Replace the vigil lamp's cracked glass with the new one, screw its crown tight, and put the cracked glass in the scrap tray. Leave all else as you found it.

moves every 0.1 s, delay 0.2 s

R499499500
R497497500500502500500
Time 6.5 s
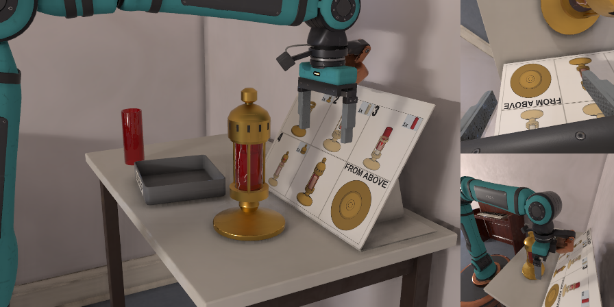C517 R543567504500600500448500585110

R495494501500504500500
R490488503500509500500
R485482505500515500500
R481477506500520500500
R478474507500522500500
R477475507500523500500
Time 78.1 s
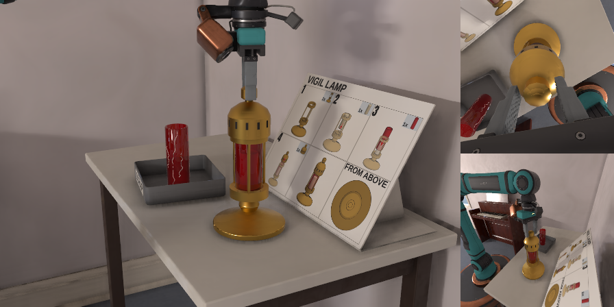C517 R508551514500600500513500401045

R499499500500499500460
R499499500500500500460
R499499500500500500463
hold
R499499499500503500500
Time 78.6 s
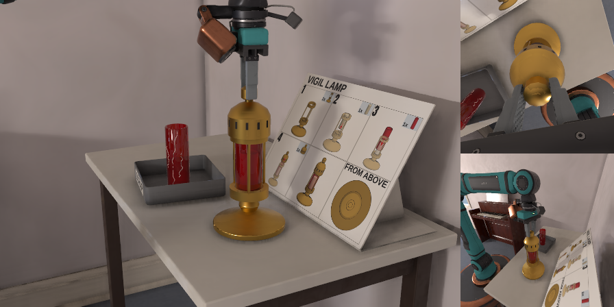C517 R507551514500600500520500402031

R499499499500513500500
R499499499500526500500
R499499499500543500500
R499499499500556500500
R499499499500565500500
R499499499500568500500
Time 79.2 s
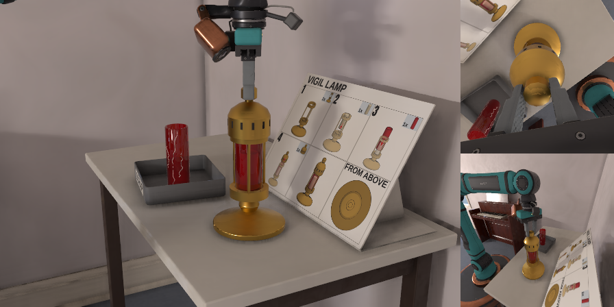C517 R507551514500600500487500401031

R499499499500568500500
R499499499500568500500
R499499499500568500500
R499499499500568500500
R499499499500569500500
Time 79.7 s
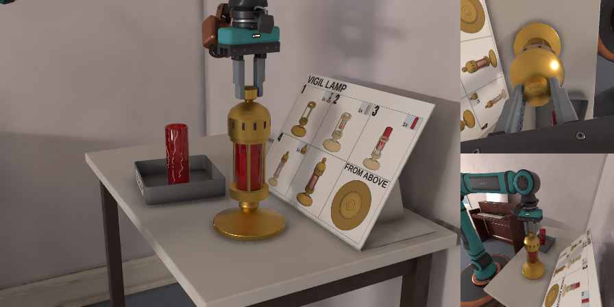C517 R507551514500600500410500456031

R499499499500569500500
R499499499500569500500
R499499499500568500500
R499499499500568500500
R499499499500568500500
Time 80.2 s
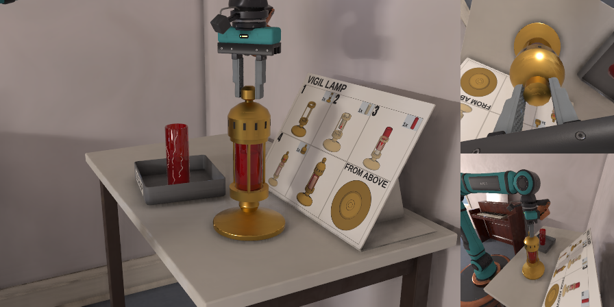C517 R508551514500600500414500551031

R499499499500568500500
R499499499500568500500
R499499499500568500500
R499499499500568500500
R499499499500569500500
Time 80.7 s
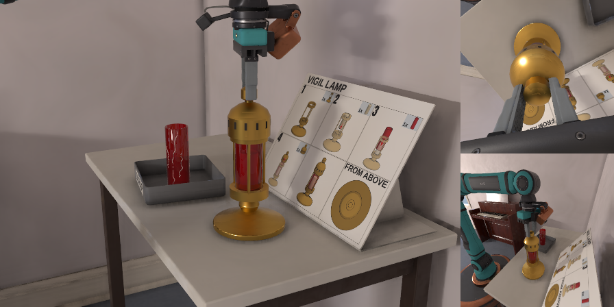C517 R508551514500600500496500600031

R499499499500569500500
R499499499500568500500
R499499499500568500500
R499499500500568500500
R499499500500568500500
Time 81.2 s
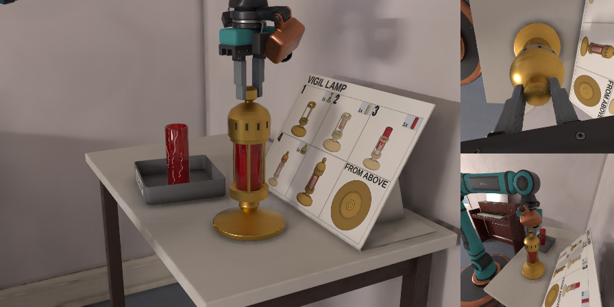C517 R508551514500600500581500558031

R499499500500568500500
R499499500500566500500
R499499499500557500500
R499499499500544500500
R499499499500527500500
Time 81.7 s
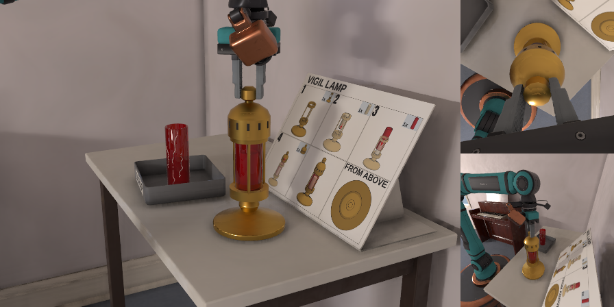C517 R507551514500600500594500465031

hold
hold
hold
hold
R499499500500500500515
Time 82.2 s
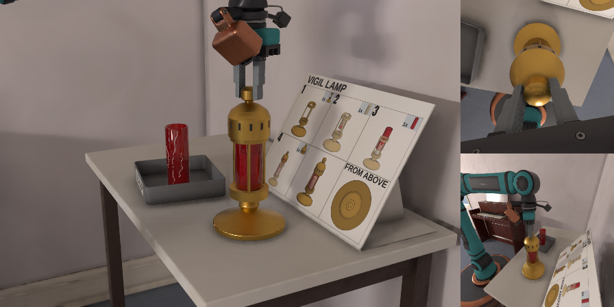C517 R507551514500600500578500438031

R499499500500500500514
hold
hold
R499499499500495500500
R499499499500475500500
R499499499500453500500
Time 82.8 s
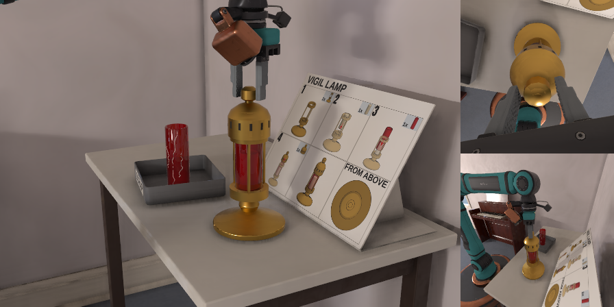C517 R507551514500600500578500438045

R499499499500437500500
R499499500500431500500
R499498500500429499500
R499498500500429499500
R499499499500429500500
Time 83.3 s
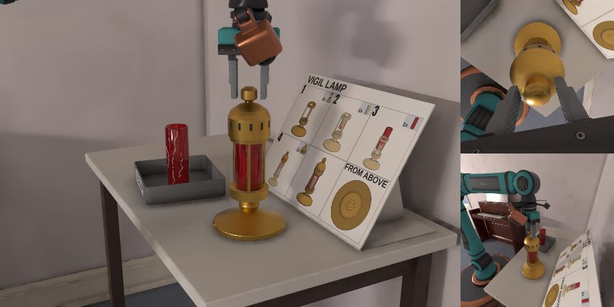C517 R507551514500600500600500505045

R499499499500429500500
R500499499500429500500
R499499500501429500500
R499499500500429500500
R499499500500429500500
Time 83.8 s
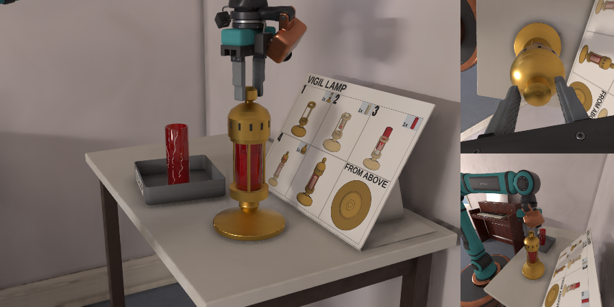C517 R507551514500600500555500583045

R499499499500429500500
R499499499501429500500
R499499499501429500500
R499499499500429500500
R499499499500429500500
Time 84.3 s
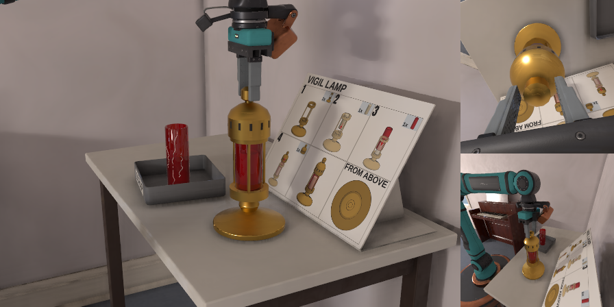C517 R507551514500600500457500590045

R499499500500429500500
R500499500500429500500
R500499500500429500500
R499499499500429500500
R499499499500429500500
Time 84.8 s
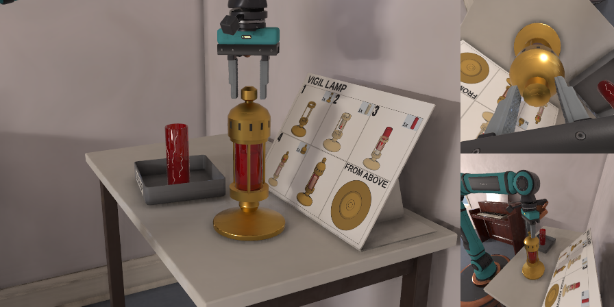C517 R507551514500600500400500509045

R499498499500429500500
R499498500500429500500
R499499500499429500500
R499499500499432500500
R499499499499441500500
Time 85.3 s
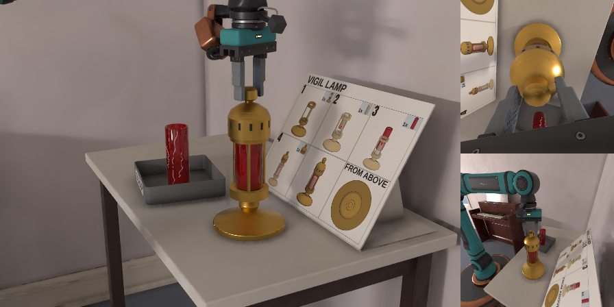C517 R507551514500600500441501419045

R499499499500455500500
R499499499500473500500
hold
R499499500500496500500
R499499500500499500460
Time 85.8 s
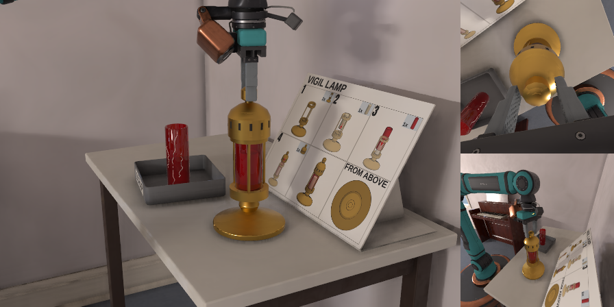C517 R507551514500600500516500401045

R499499500500500500460
R500499499500500500460
R500499499500500500469
R500499499500503500500
R499499499500513500500
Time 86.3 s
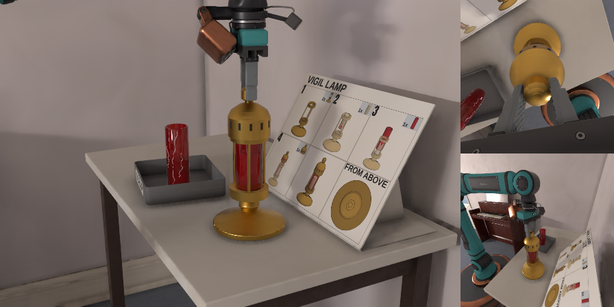C517 R507551514500600500520500402031

R499499499500527500500
R499499499500544500500
R499499499500556500500
R499499499500564500500
R499499499500567500500
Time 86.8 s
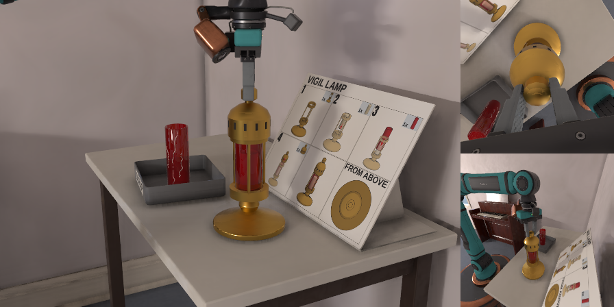C517 R507551514500600500486500401031

R499499499500568500500
R499499499500569500500
R499499499500569500500
R499499499500569500500
R499499499500568500500
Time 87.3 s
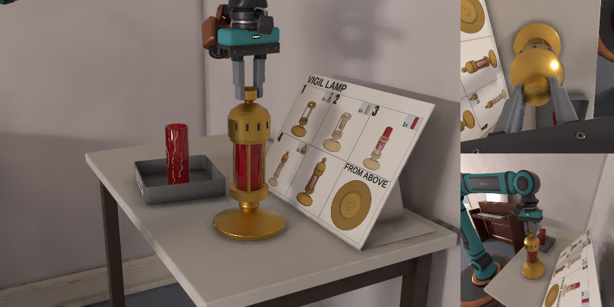C517 R507551514500600500410500456031

R499499499500568500500
R499499499500568500500
R499499499500569500500
R499499499500569500500
R499499499500569500500
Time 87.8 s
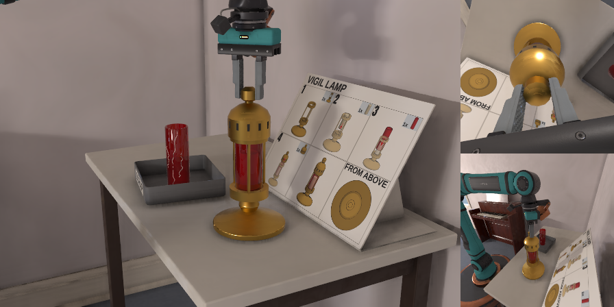C517 R508551514500600500414500551031

R499499499500568500500
R499499499500568500500
R499499499500568500500
R498499499500568500500
R498499499500568500500
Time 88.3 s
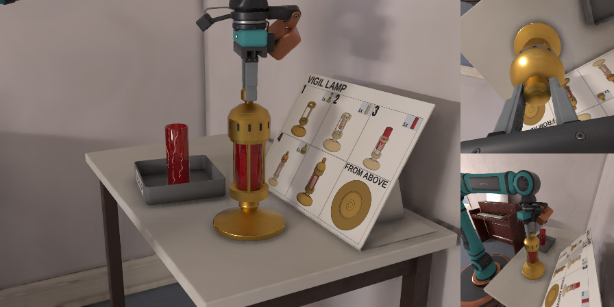C517 R508551514500600500496500600031

R498499499500568500500
R499499499500568500500
R499499500500568500500
R499499500500568500500
R499499500500569500500
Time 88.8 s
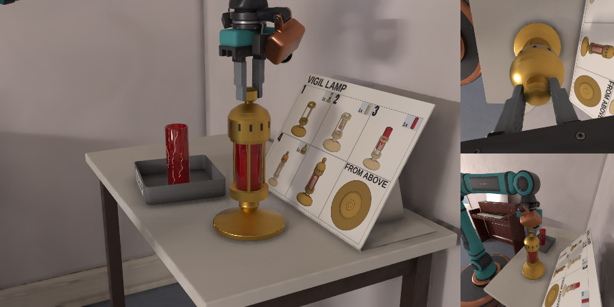C517 R508551514500600500581500558031

R499499500500569500500
R499499500500566500500
R499499500500557500500
R499499500500544500500
R499499500500527500500
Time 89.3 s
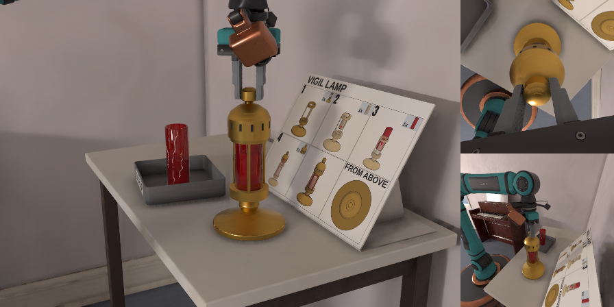C517 R507551514500600500593500464031

hold
hold
hold
hold
R499499500500500500514
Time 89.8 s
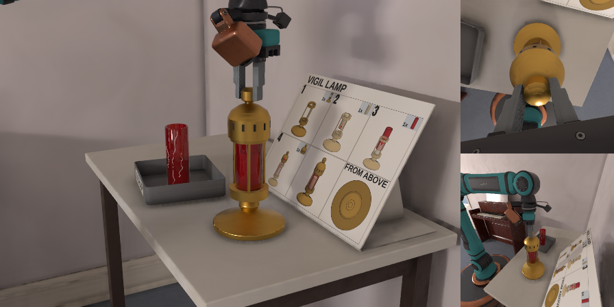C517 R507551514500600500578500437031

hold
hold
R499498499
R499498499500495500500
R499498499500477500500
R499499499500456500500
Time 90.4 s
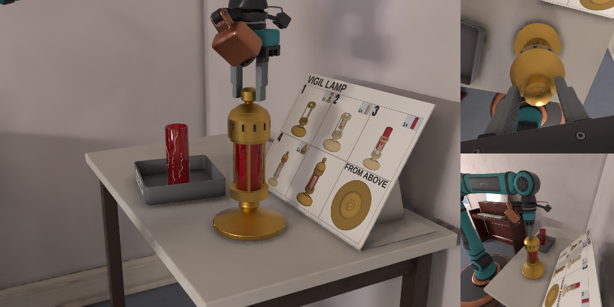C517 R507551514500600500578500437045

R499499499500441500500
R499499500500436500500
R499499500500434499500
R500499500500434499500
R499499499500434499500
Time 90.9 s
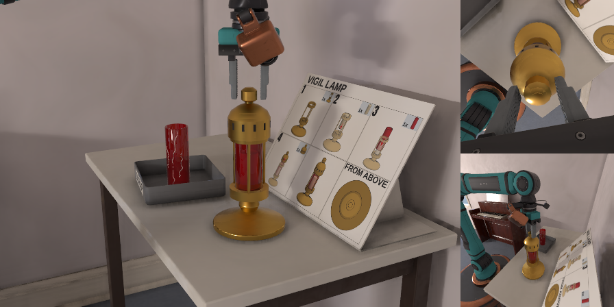C517 R507551514499600500600501500045

R499499499500434500500
R499499499500434500500
R499499500500434500500
R499499500500434500500
R499499500500434500500
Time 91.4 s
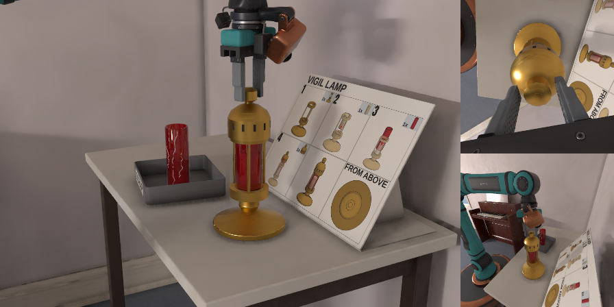C517 R507551514500600500557500582045

R499499499500434500500
R499499499500434500500
R499499499500434500500
R499499499500434500500
R500499499500434500500
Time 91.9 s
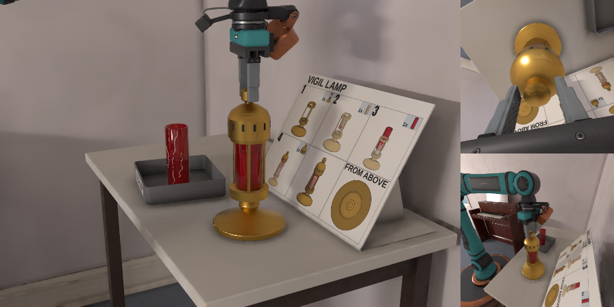C517 R507551514500600499465501594045

R500499499500434500500
R499499500500434500500
R499499500500433501500
R499499500500433501500
R499499499500434501500
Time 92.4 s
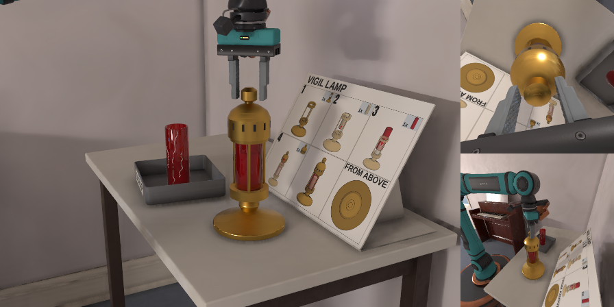C517 R507551514501600500403501525045

R499499499500434500500
R499498499500436500500
R499498500500445500500
R499499500500457500500
R499499500500474500500
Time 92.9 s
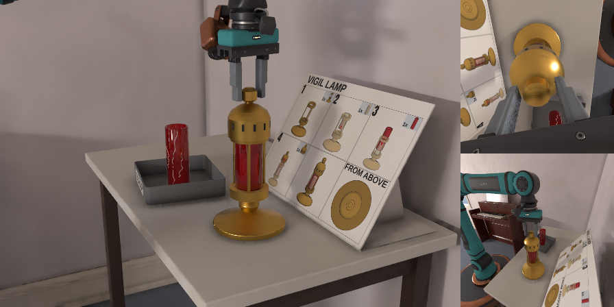C517 R507551514500600500423500436045

R499499499500487500500
hold
R500499499500499500460
R499499500500500500460
R499499500500500500463
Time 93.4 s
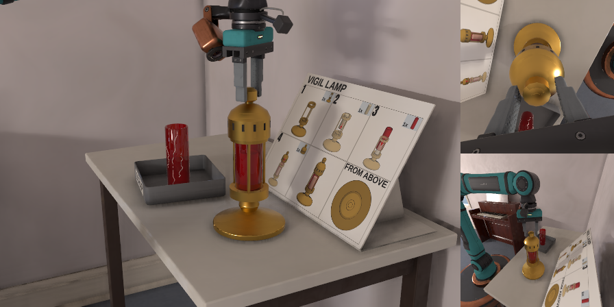C517 R507551514500600500447500415045

hold
R499499499500503500500
R499499499500513500500
R499499499500527500500
R499499499500544500500
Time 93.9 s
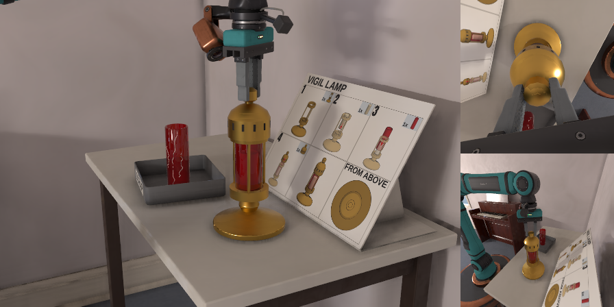C517 R508551514500600500446500416031

R499499499500556500500
R499499499500564500500
R499499499500567500500
R499499499500568500500
R499499499500568500500
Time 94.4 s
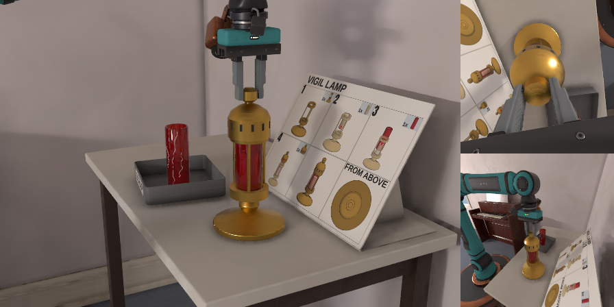C517 R508551514500600500404500471031

R499499499500568500500
R499499499500569500500
R499499499500569500500
R499499499500569500500
R499499499500568500500
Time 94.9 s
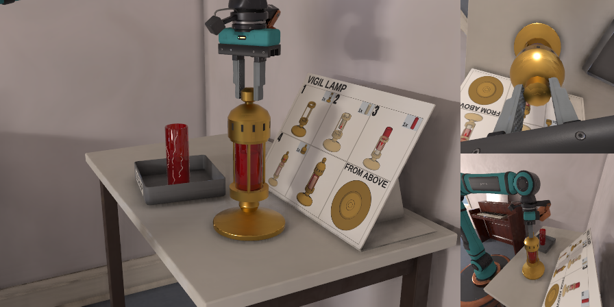C517 R507551514500600500424500564031

R499499499500568500500
R499499499500568500500
R499499499500568500500
R499499499500569500500
R499499499500567500500
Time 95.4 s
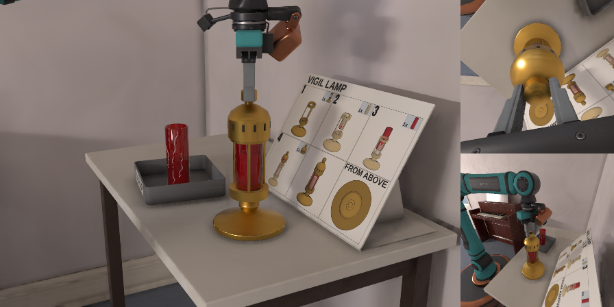C517 R507551514500600500512500599031

R499499499500562500500
R499499499500556500500
R499499499500549500500
R499499499500543500500
R499499499500537500500
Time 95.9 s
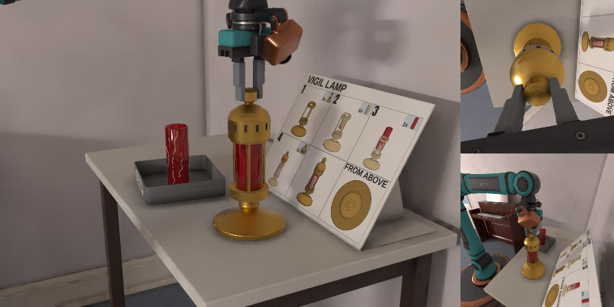C517 R507552514500600500586500551031

R499499499500533500500
R499499499500528500500
R499499499500525500500
R499499499500521500500
R499499499500518500500
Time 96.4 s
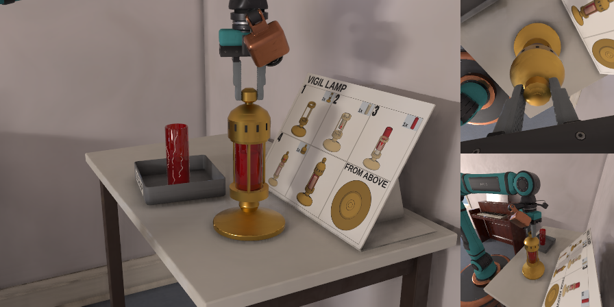C517 R508552514500600500600500504032

hold
R499499500500507500500
hold
hold
hold
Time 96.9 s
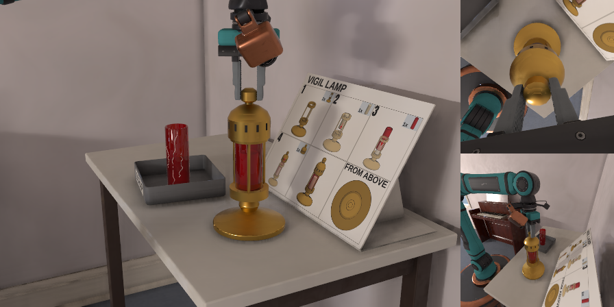C517 R507552514500600500599500487031

R499499500500502500531
hold
hold
hold
R499497499
R499492499
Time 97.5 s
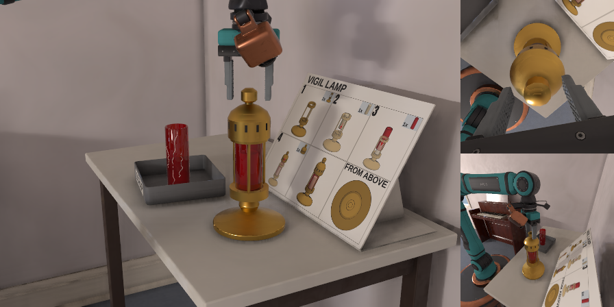C517 R507552514500600500599500485062

R498484499
R496472497501500498500
R493464496502500496508
R490465494505500491500
R489472493508500486506
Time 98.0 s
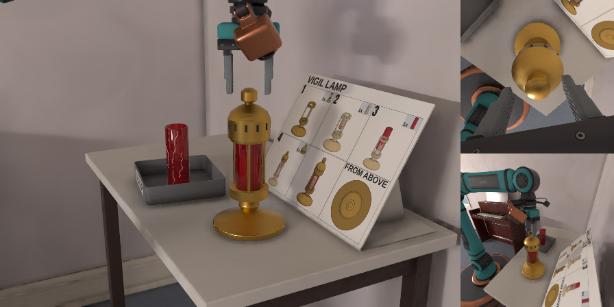C517 R507546514501600501599499485063

R487479492510500483500
R485483492511500481506
R484484491511500481500
R484484491511500481506
R484484490511500482500
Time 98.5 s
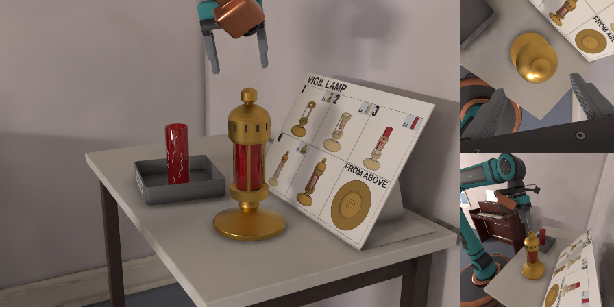C517 R503536511518598511597484484082

R485484491510500483500
R488487493508500487500
R491491495506500490500
hold
R497497498501500497505
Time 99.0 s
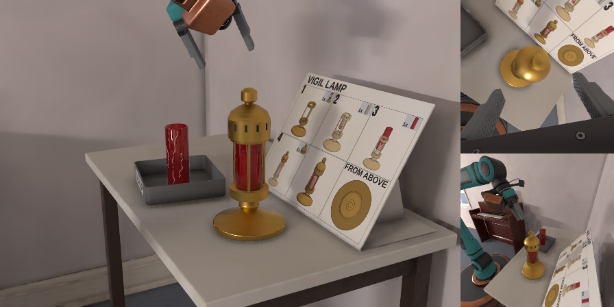C517 R497530508542587525591463480088

hold
R499499499500500500497
hold
hold
R499499500
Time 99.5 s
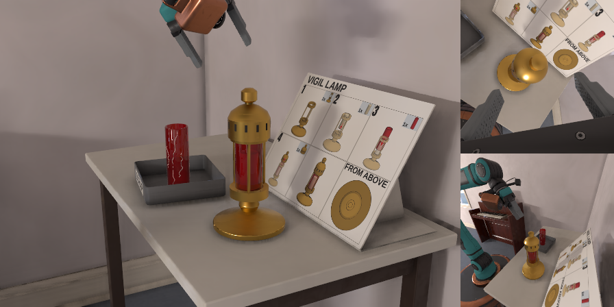C517 R496529507546585527589459479090

hold
hold
hold
hold
hold
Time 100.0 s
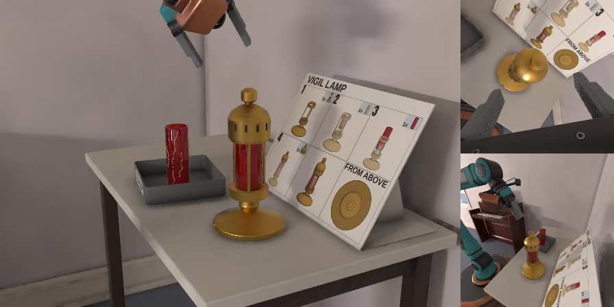C517 R496529507545585527589459479090

hold
hold
hold
hold
hold
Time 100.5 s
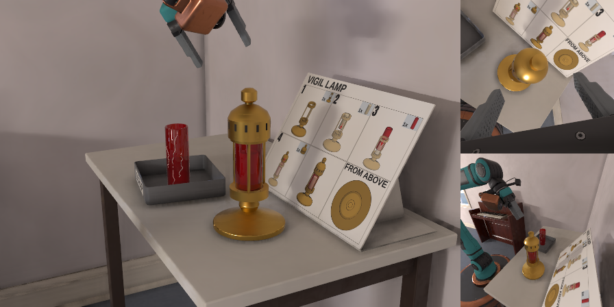C517 R496529507545585527589459479090

done
